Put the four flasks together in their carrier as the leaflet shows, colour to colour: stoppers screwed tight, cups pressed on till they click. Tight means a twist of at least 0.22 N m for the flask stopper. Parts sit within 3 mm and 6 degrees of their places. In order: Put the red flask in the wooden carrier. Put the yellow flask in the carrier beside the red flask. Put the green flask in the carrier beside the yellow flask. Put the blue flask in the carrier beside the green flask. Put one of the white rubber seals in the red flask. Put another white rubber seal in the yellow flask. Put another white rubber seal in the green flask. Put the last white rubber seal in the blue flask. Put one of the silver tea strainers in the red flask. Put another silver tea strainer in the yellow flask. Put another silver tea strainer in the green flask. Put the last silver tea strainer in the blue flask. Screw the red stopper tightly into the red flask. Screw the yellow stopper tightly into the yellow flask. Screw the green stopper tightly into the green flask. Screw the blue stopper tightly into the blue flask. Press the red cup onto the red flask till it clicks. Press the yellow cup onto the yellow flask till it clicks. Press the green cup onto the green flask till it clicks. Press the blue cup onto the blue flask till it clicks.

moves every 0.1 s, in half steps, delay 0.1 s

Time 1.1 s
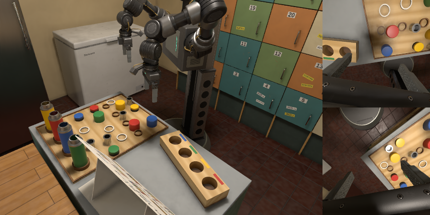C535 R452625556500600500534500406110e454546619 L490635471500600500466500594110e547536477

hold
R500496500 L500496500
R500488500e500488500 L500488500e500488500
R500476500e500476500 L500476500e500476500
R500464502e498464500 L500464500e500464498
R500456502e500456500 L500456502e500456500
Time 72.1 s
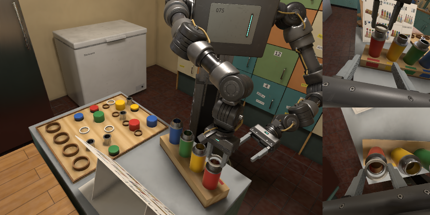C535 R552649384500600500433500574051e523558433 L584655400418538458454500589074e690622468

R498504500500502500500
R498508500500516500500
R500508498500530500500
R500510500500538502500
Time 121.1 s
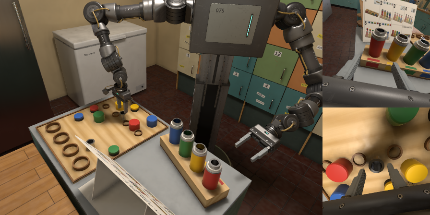C535 R450679500500600500432500574051e423560529 L584655400418538458454500589074e690622468

R500510500
R500522500
R498528502
R498526502
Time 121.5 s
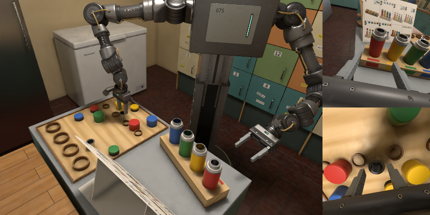C535 R450682500500600500432500574051e423561527 L584655400418538458454500589074e690622468

R500516500
hold
hold
R502498500500500500460
R500500500500500500460
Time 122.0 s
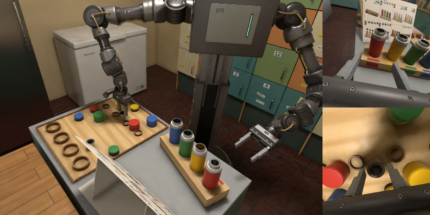C535 R450685500500600500432500574051e423563525 L584655400418538458454500589074e690622468

R500500498500500500460
R500500500500500500460
R500496500
R500478500
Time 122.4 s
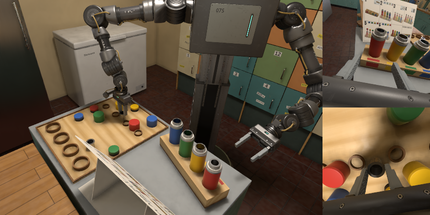C535 R450684500500600500432500574040e423563525 L584655400418538458454500589074e690622468

R500458498
R500442500
R500440502
R500458502
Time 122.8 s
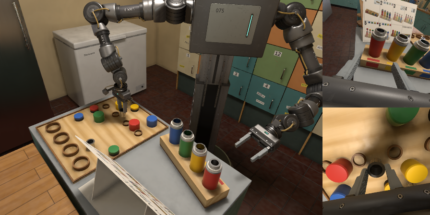C535 R450676500500600500432500574040e423558532 L584655400418538458454500589074e690622468

hold
hold
hold
hold
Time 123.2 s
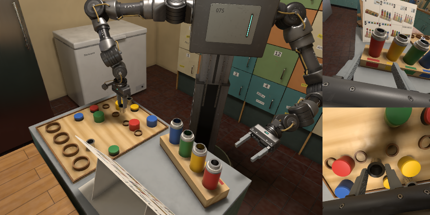C535 R450672500500600500432500574040e423557533 L584655400418538458454500589074e690622468

R511492487
R525486471
R542476450
R551470436
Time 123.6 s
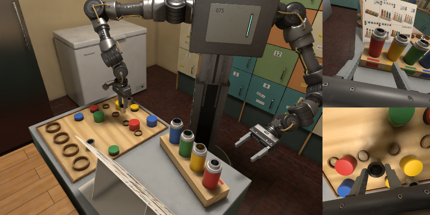C535 R453671497500600500432500574040e423558529 L584655400418538458454500589074e690622468

R563462421
R568458415
R572458415
R574460415
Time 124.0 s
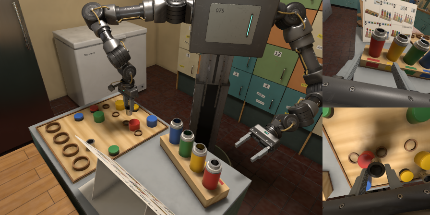C535 R465663482500600500432500574040e425561511 L584655400418538458454500589074e690622468

R574460415
R574460415
R576460415
R576460417e553478384
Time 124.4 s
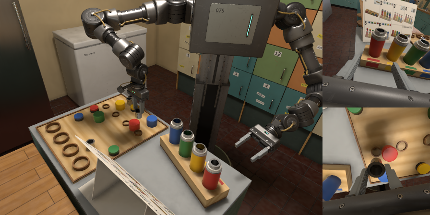C535 R479656465500600500432500574040e432562488 L584655400418538458454500589074e690622468

R576460417e563460383
R574458417e569442389
R572456417e570446403
R572456417
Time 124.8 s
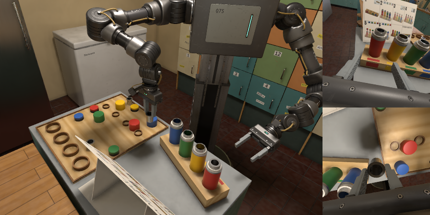C535 R494648449500600500432500574040e445552467 L584655400418538458454500589074e690623468

R572456415e577454423
R572458415e581448428
R576462415e587454432
R581468418
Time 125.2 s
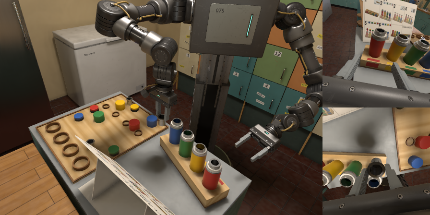C535 R508639432500600500432500574040e460544453 L584655400418538458454500589074e690623468

R585476420
R587486422
R591496426
R591504430
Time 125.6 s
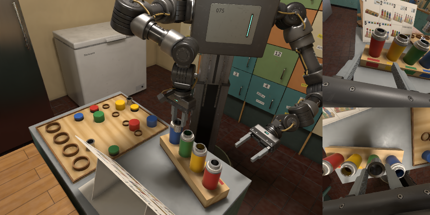C535 R524635417500600501432500574040e478542442 L584655400418538458454500589074e690622468

R582512442
R568516451
R547518468
R527520481
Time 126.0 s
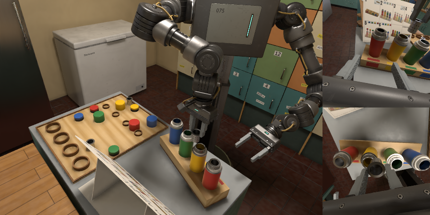C535 R540638406500600501432499574040e494545436 L584655400418538458454500589074e690622468

R512514491
hold
hold
hold
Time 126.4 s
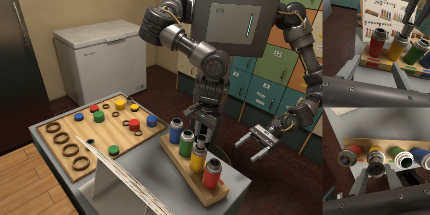C535 R542640404500600500432500574040e496547435 L584655400418538458454500589074e690622468

hold
R500508500
R500516500
R500526502
R500530500
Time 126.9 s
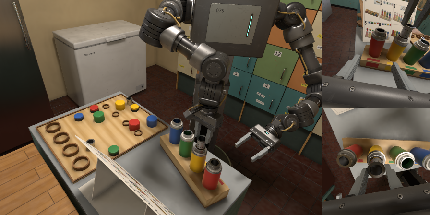C535 R542643404500600500432500574040e496549435 L584655400418538458454500589074e690622468

R498534500
R498536500e506518498
R500534502
R500526500
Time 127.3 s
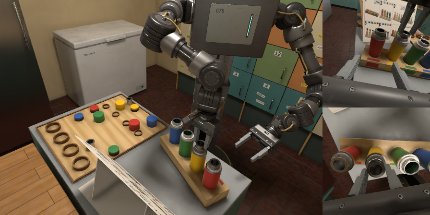C535 R542650404500600500432500574040e498553435 L584655400418538458454500589074e690623468

R500514500
hold
hold
hold
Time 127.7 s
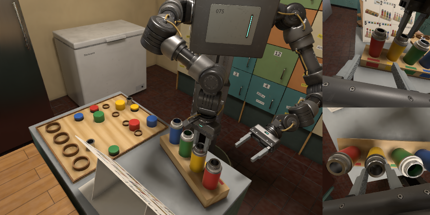C535 R542651404500600500432500574040e498554435 L584655400418538458454500589074e690623468

hold
R500500500500500500514
R500500500500500500511
hold
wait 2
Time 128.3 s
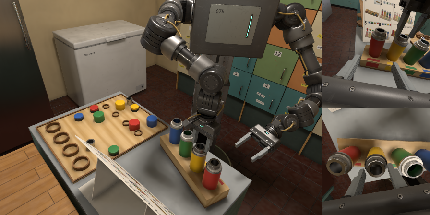C535 R542651404500600500432500574051e498554435 L584655400418538458454500589074e690623468

hold
R496494502
R492482502
R476476505
R452476512
R425484521
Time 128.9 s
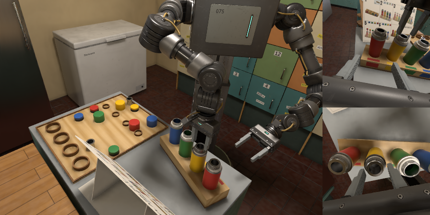C535 R539648405500600500432500574051e493551436 L584655400418537458454500589074e690623468

R401490528
R389498531
R385504533e406492544
R387510533e408492546
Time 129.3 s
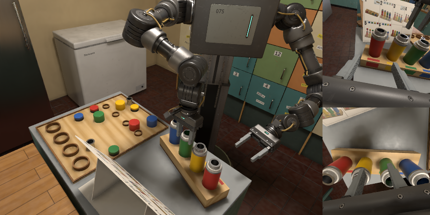C535 R520647410500600500432500574051e474549443 L584655400418538458454500589074e690623468

R391518533
R389526533
R391532535
R391534533
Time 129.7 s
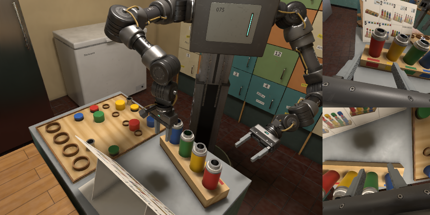C535 R499650416500600500432500574051e459551453 L584655400418538458454500589074e690622469

R391538535
R393536533
R393536533e448512552
R395536533
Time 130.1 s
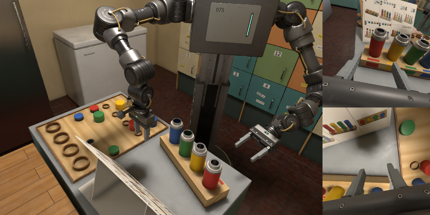C535 R478658423500600500432500574051e447554465 L584655400418538458454500589074e690622468

R395534533
R391532533e455528562
R389532533e461526560
R389532535e468520549
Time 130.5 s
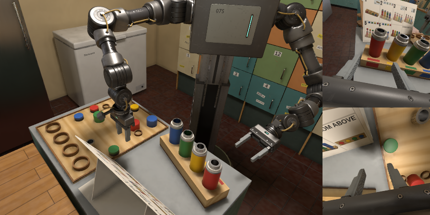C535 R457664429500600500432500574051e438558476 L584655400418538458454500589074e690623468

R393530533
R395532533
R395532533
R405532528
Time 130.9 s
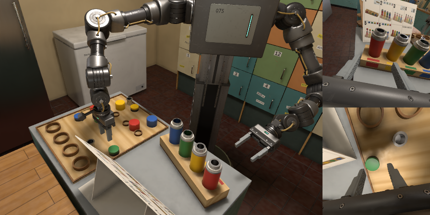C535 R436671436500600500432500574051e434561483 L584655400418538458454500589074e690623468

R417532526
R439532519e500528510
R460528512e502528506
R480520507
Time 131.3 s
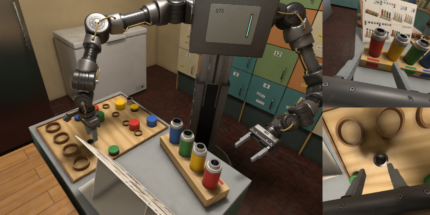C535 R421677440500600500432500574051e434566485 L584655400418538458454500589074e690623468

hold
hold
hold
R500512500
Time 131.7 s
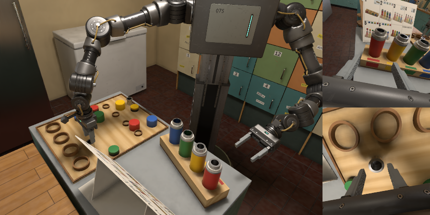C535 R420679441500600500432500574051e434567485 L584655400418538458454500589074e690623468

R500524500
R500530500
R500526500
R500516500
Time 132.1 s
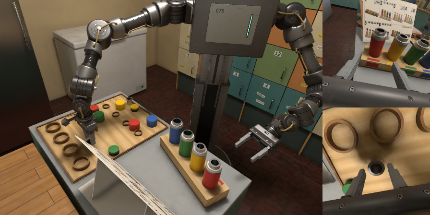C535 R420684441500600500432500574051e436571483 L584655400418538458454500589074e690623468

hold
hold
R500498500500500500460
R500498500500500500460
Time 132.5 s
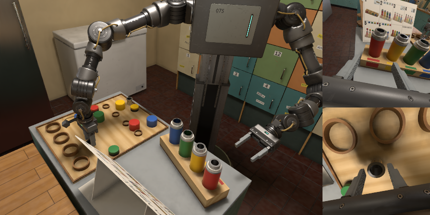C535 R420685441500600500432500574050e436572483 L584655400418538458454500589074e690623468

R500500500500500500460
R500500500500500500490
R500496500500500500490
R500478500500500500490
R500458500
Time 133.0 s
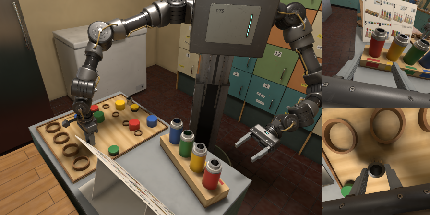C535 R420684441500600500432500574040e436571484 L584655400418538458454500589074e690623468

R500442500
R502438500
R502456500
hold
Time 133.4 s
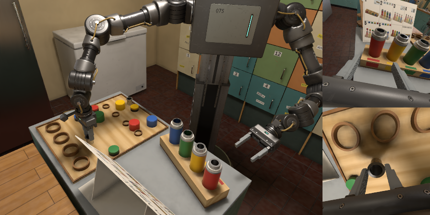C535 R420673441500600500432500574040e433564487 L584655400418538458454500589074e690623468

hold
hold
hold
R518494499
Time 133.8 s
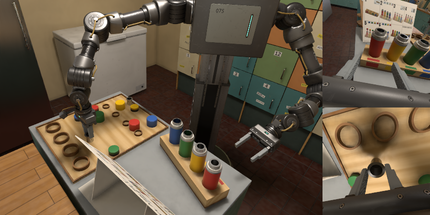C535 R420673441500600500432500574040e433564487 L584655400418538458454500589074e690623468

R538486496
R568476489
R587470486
R603464486e503476486
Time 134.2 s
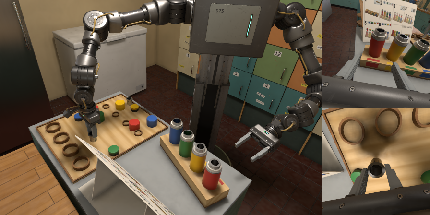C535 R429670439500600500432500574040e432561488 L584655400418538458454500589074e690623468

R611462485
R613460485
R615462483
R613460483
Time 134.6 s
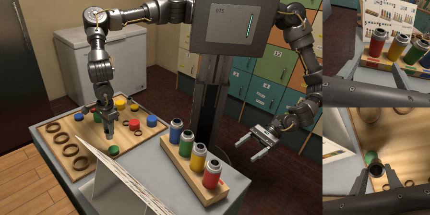C535 R450662436500600500432500574040e434558483 L584655400418538458454500589074e690623468

R615460483
R611458483
R613456485e541480436
R611454485
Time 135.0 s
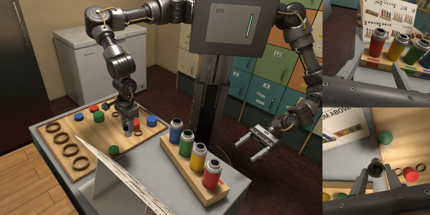C535 R469655433500600500432500574040e438556476 L584655400418538458454500589074e690623468

R609452485
R609450483
R611450483e563470433
R613456485e577456429
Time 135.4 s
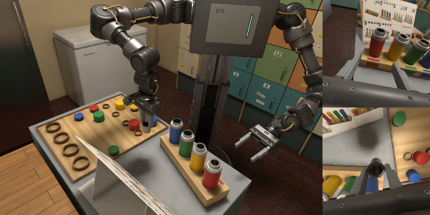C535 R493645430500600500432500574040e450550461 L584655400418538458454500589074e690623468

R615462483e587454428
R615470483
R613480483
R601492486
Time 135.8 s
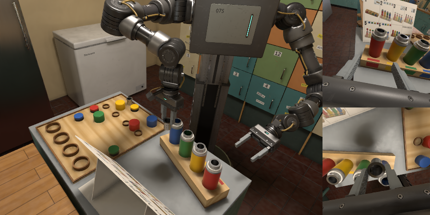C535 R515638426500600500432500574040e467544448 L584655400418537458454500589074e690623468

R586502488
R558512490
R536516494
R516514497
